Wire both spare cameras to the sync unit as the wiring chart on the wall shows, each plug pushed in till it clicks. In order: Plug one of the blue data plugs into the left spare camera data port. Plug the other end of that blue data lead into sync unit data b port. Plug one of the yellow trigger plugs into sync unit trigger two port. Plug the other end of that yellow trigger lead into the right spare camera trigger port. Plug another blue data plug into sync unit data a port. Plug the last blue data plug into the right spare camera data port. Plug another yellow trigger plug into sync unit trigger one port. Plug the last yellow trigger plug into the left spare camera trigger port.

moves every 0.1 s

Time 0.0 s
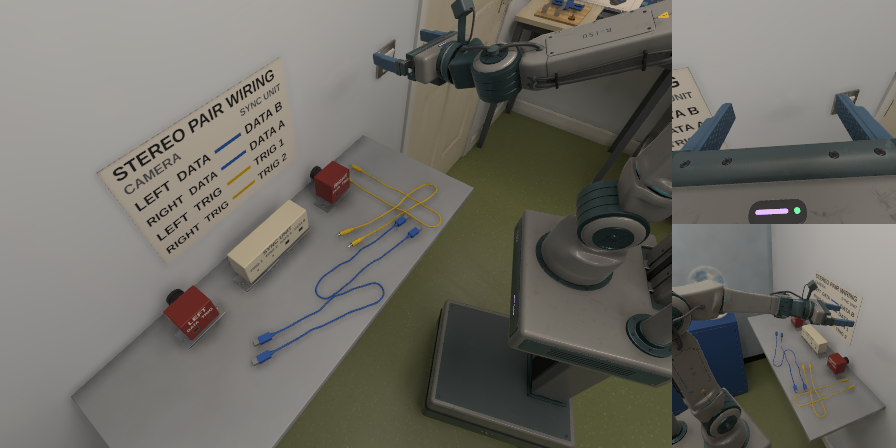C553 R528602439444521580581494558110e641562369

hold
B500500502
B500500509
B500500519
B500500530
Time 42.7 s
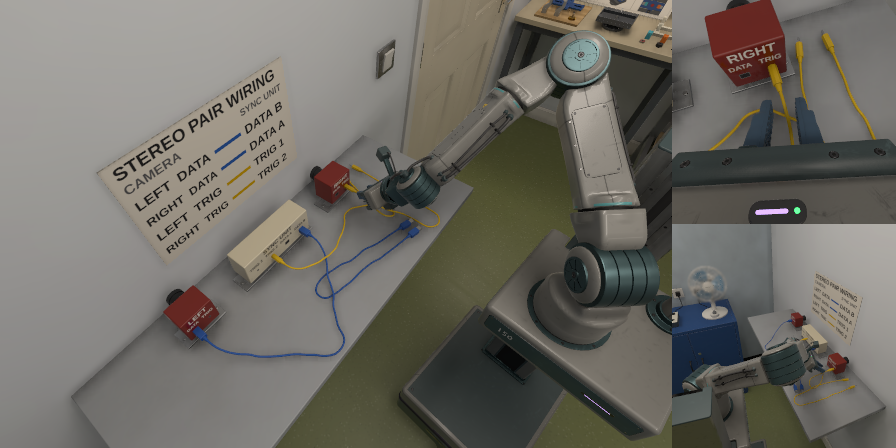C553 R513691421459569560581498558024e605604418

R523494476502519500508e477490488
R522496476502519500500e474493488
R520498477502519500500e471496488
R519500477502519500500e469498488
R518501477502520500500e467501488
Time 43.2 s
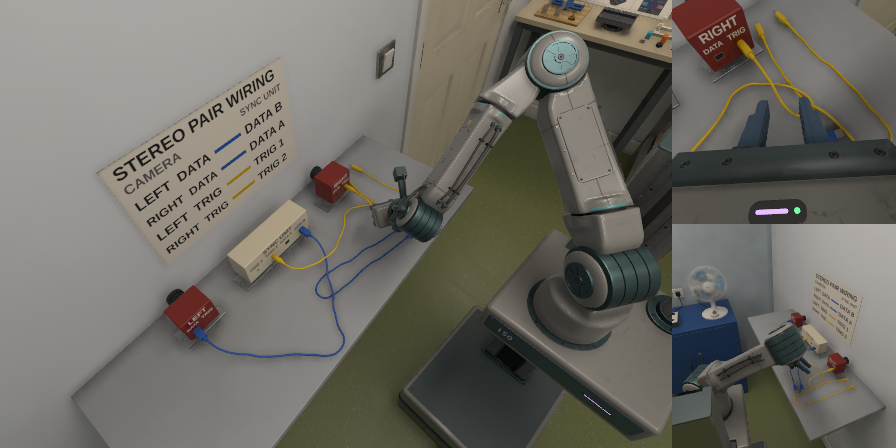C553 R523689409479566572595498530032e592600412

R517502478501520500500e468504489
R515504479501519500500e469507490
R514505481502519499500e469506487
R513506482502519499500e470498478
R511506483502519500500e472490472
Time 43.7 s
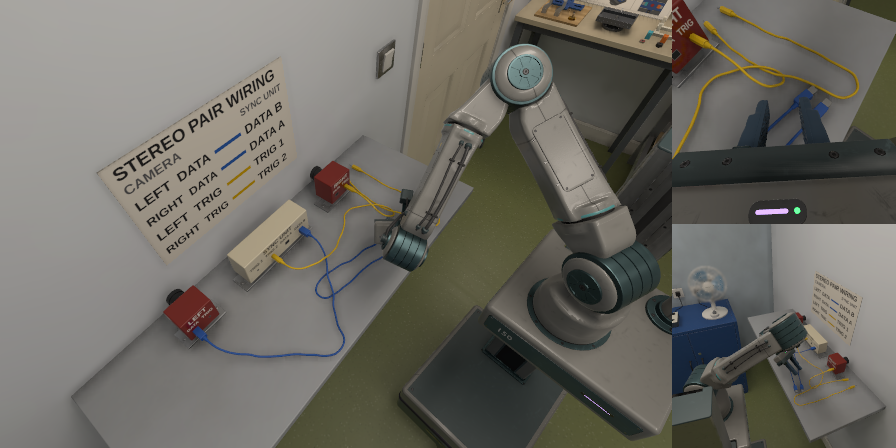C553 R531691398506564577600497494032e575601405

R510506485502519501500e476494476
R509508487501519500500e479502484
R509509491501519500500e481501484
R507508493502519500500e483503487
R506508494502518500500
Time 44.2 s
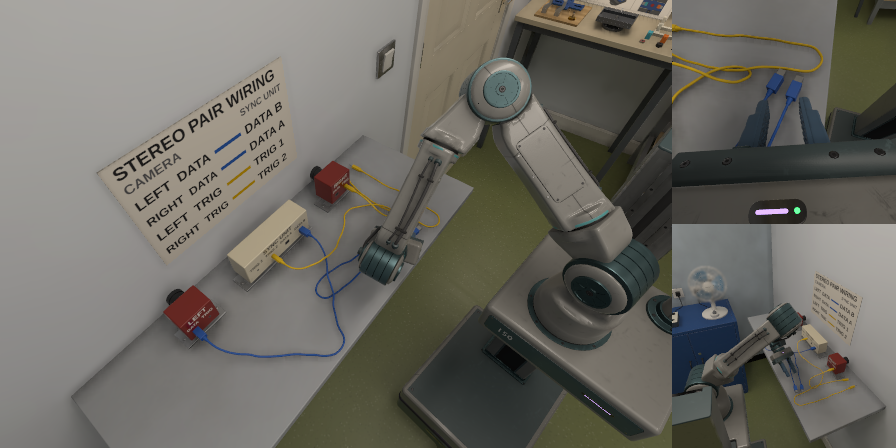C553 R536696391535560571590499456032e563601395

R505508497501516500500
R503506500500513500500
R502504501500509500500
R501503501501505500500e497499496
hold
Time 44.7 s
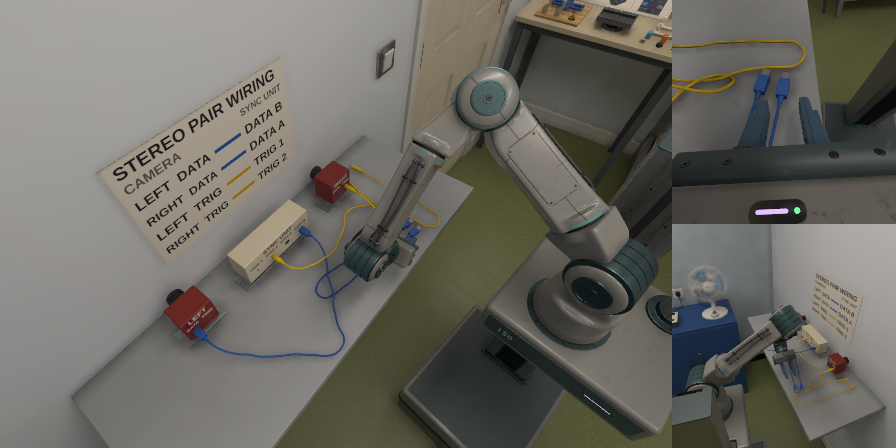C553 R537698392547560565581500441032e559604395

R500500499
hold
hold
R504502506500503500496
R509505514500507500500
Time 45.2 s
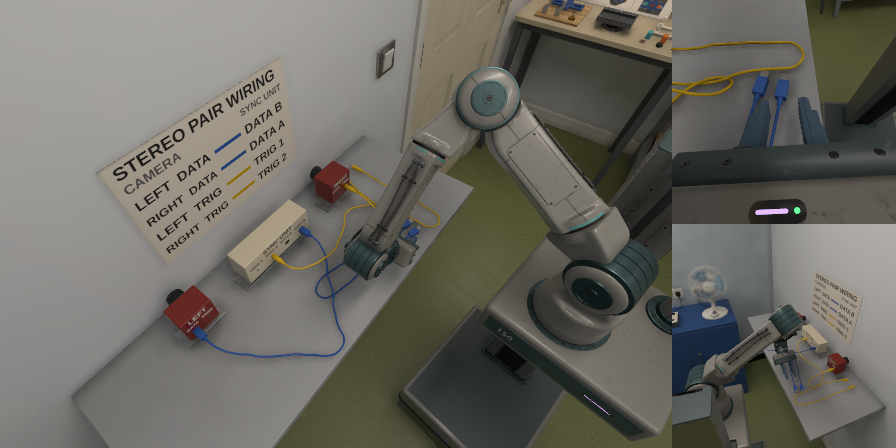C553 R539699393550559563579500438028e560604395

R512509519500508500500
R513511519500508500500e508507515
R510512514500507500500
R507512510500505500500
R503509505
